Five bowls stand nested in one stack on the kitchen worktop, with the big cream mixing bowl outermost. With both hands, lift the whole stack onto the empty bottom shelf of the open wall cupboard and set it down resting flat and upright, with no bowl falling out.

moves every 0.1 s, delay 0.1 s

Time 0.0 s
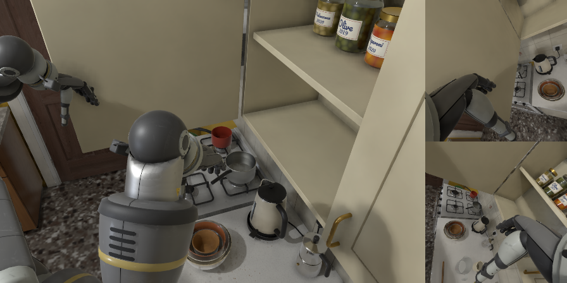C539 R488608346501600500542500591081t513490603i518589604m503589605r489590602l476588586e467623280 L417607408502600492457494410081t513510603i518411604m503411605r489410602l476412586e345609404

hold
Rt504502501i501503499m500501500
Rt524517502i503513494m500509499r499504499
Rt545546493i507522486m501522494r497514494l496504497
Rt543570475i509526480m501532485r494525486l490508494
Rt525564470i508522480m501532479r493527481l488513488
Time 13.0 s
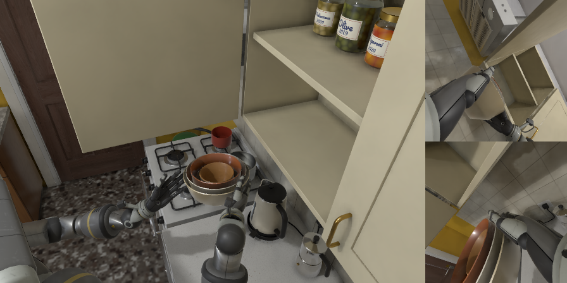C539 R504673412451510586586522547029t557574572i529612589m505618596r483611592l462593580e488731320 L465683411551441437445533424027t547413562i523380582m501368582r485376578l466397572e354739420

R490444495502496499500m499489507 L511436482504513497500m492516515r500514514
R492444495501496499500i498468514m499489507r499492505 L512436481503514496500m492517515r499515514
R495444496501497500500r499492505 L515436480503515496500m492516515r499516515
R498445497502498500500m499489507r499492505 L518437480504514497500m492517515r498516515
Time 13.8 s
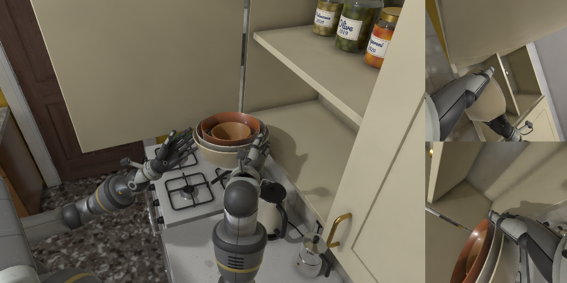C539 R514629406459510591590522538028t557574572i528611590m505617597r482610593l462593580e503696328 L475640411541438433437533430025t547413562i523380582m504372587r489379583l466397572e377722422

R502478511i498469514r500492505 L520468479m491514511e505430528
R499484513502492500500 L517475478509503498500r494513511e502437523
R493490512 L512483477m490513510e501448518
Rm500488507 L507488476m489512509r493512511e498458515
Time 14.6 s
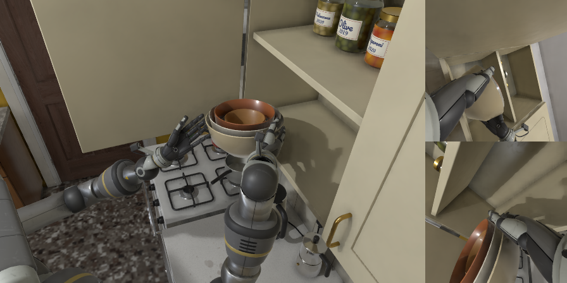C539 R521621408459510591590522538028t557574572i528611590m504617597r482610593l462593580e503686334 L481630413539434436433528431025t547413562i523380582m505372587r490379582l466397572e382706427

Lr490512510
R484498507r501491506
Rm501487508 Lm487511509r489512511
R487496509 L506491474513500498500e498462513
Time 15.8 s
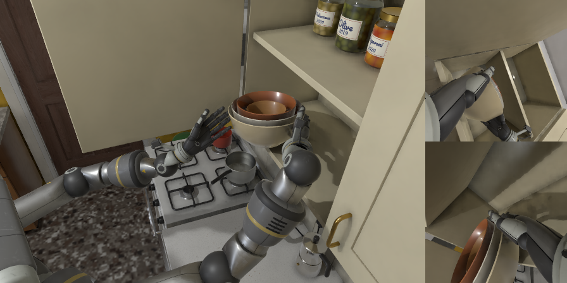C539 R540619417449510585585522549028t557574572i528611590m505617597r482610593l462593580e501673343 L501627417550436442443526422026t547413562i523380582m500369583r485376579l466397572e389684426

R506502521502489500500 L528499485513499498500r491519517e526467470
R498503517502490499500 L520501482513501498500m494517515r491520517e521479473
R490506513m501484509 L512503480m495517515r491520517
R485506511501492500500 L507504479m495517515
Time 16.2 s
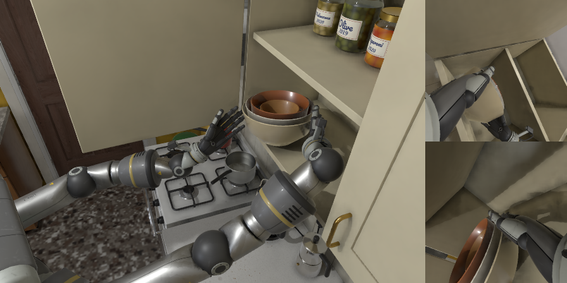C539 R550622421444510583582521553028t557574572i527612590m505617597r483609593l462593580e497659347 L511630420555437445449527419026t547413562i523380582m500370583r484376580l466397572e397675417

R483506511 L505505479m496517515r491520516
R481506511 L504506481m496516514
R480505511 L504505482
R481502510m498484509r500491505 L503504482
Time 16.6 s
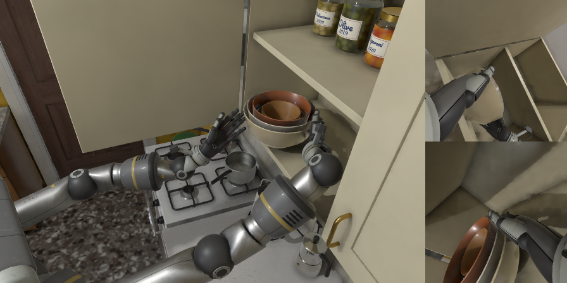C539 R550626422445509583583520552028t557574572i529612589m507616597r484608594l462593580e498663347 L511632419555439443450531419023t547413562i523380582m505375590r489381585l466397572e399676416

R481501509 Lr486515511
Ri494468515r499492505 Lr486515510
Rm496484508r498492505 L504501483m492511508r485514510
Lm491510508r485514509
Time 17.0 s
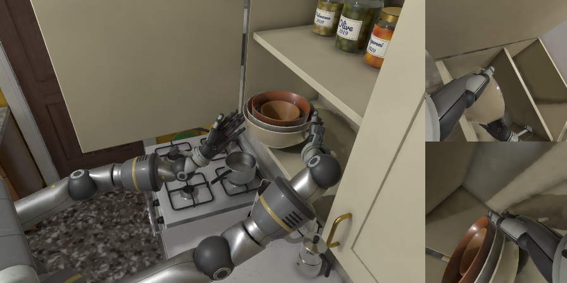C539 R550626422445509583583519553028t557574572i530612589m508616597r484608594l462593580e498665347 L511633419555439443452533419023t547413562i523380582m505377591r490382586l466397572e399677416

R484500508499493501500i494472514m495490506r497497502l499503498 L504500484504507501500m491509507r484512508
R489500505499495501500i494477513m495495504r496502499l499505496 L502499489503505501500r483511507
R496500502500498501500i495481512m495500500r495507494l498507494 L500500493502504500500m491507505r483510507
R504499500500502501500i496487509m495506496r496512489l498507492 L498500497499504500500m492505504r482509505
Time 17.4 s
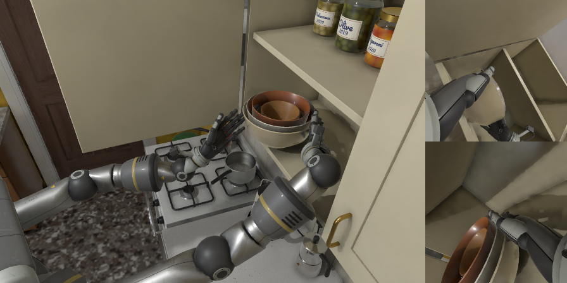C539 R550626422445509583583519552028t557574572i529612589m505616598r481609593l461596578e498665347 L511633419557440443454535418022t547413562i523380582m502378593r486384587l466397572e399677416

R510497499500506501500i497492506m497511491r499513486l498507492 L496502499498505500500m495503502e494495506
R512496498500507501500i498497502m501514486r501509490 L493507498m498497497r487505502e492495510
R508496494500508500500i500506496m503510489r502504495 L491512497500504500500m505491491r493505502
R496498489499508500500i502514488m503506493 L490516498m507490491r503498499
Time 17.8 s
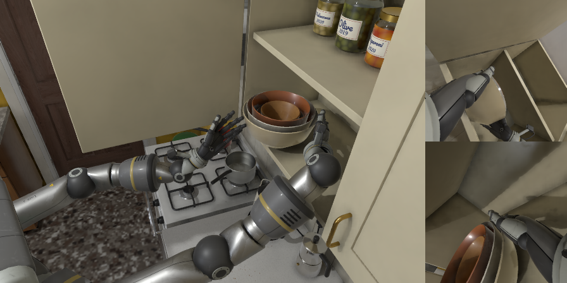C539 R554625422454509588588519544030t557574572i525604595m502627588r480622582l459604570e498664347 L509635419556439443453533418020t547413562i523380582m496381594r471390591l465397572e397677418

R487500485498509501500i503516485 L489518500m507492493r509494496
R480500480498510502500i503512488 L488523499r510490493
R473499474500511502500 L486531498r507491493
R466499472501512502500i501502497 L484536497m501500499r506494495
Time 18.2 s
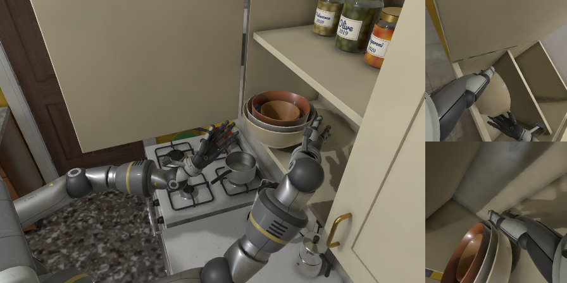C539 R549625415467510594593521530040t557574572i529622580m504632582r481622581l459604569e502676341 L504644419555439443452533419025t547413562i523380582m503371586r480383586l466397572e392682423

R458499477502513502500 L483540497m500501500r504497497
R451500485503512501500e503519472 L482541497m500500499e491515507
R446501494504511498500 L482537496m500499500e483519509
R445502501504510495500 L484529495e485524506
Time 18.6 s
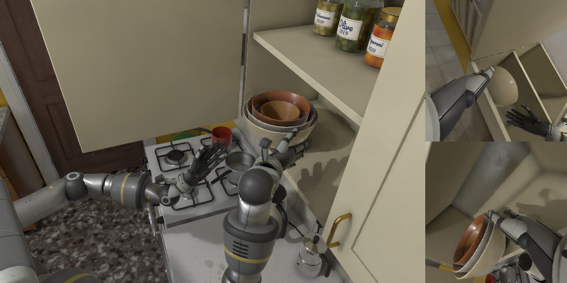C539 R531624407486506599597522512041t557574572i529622578m504632582r481622581l459604569e504688328 L496661418555439443452533419025t547413562i523380582m504371585r485379582l466397572e385691428

R446505507505508494500 L487523496e488524503
R448506511506505493500 L491514498
R450506515508500492500 L496507499
R455505519510497492500
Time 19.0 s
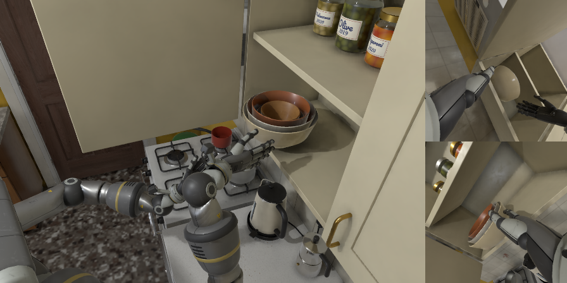C539 R508626411497499600599511503041t557574572i529622578m504632582r481623581l459604569e504693327 L491670416555439443452533419025t547413562i523380582m504371585r485379582l466397572e380700430

R465505526510496494500 Lm500500499
R477504531509497496500e493514524
R490503532507498497500 Lm500501500
R501501527
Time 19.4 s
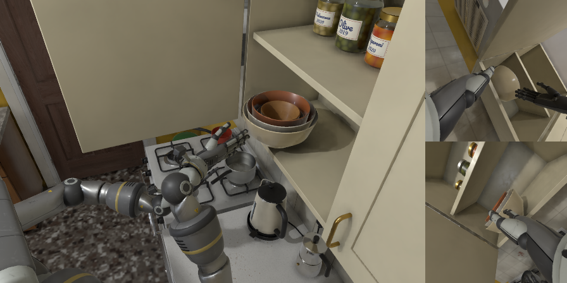C539 R495628422492485599600502508041t557574572i529622578m504632582r481623581l459604569e501699337 L491670416555439443452533419025t547413562i523380582m504371585r485379582l466397572e380700430

R509500518 Lm500500501
R514500510
R518501507
R522501509m501501498 L501501500
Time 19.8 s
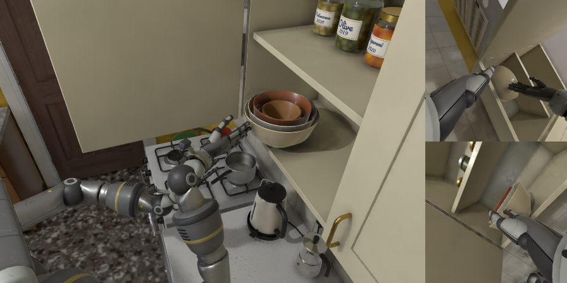C539 R498627429492484598600501509041t557574572i529622578m503631583r481623581l459604569e499701342 L491670416555439443452533419025t547413562i523380582m504371586r485379582l466397572e380700430

R525502512m502501498 Lm500500499
R526501513
R527501512m502503496e501498499 Lm500500499
R526500510m502504494e502496497
